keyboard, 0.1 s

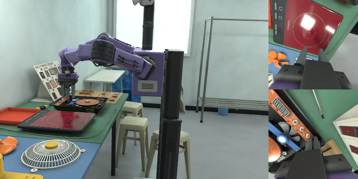R -474 450 1721, 0 100 0, -83 0 55, 8. L -339 331 1267, 0 100 -1, 100 0 6, 41. Base. Camera 510, 1 22 98, 100 -4 0

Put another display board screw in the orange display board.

R> e13 x8
